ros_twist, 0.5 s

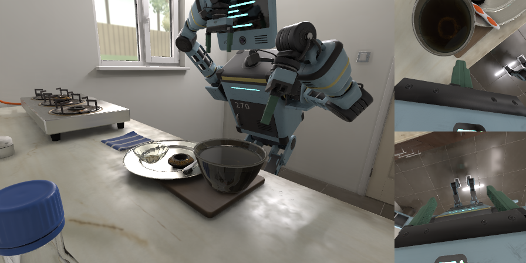R 364 -28 363, 0 0 -100, 0 -100 0, 110. L 624 377 166, 31 -9 -95, -80 -57 -21, 0. Camera 1132 652 299, -66 -69 -29, -73 69 2

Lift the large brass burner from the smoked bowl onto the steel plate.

right_twist: {linear: {x: 0.000, y: 0.000, z: 0.000}, angular: {x: 0.00, y: 0.00, z: 0.00}}
right_gripper: {position: 0.110}
left_twist: {linear: {x: 0.161, y: -0.050, z: -0.060}, angular: {x: 0.18, y: 0.24, z: 0.03}}
left_gripper: {position: 0.000}
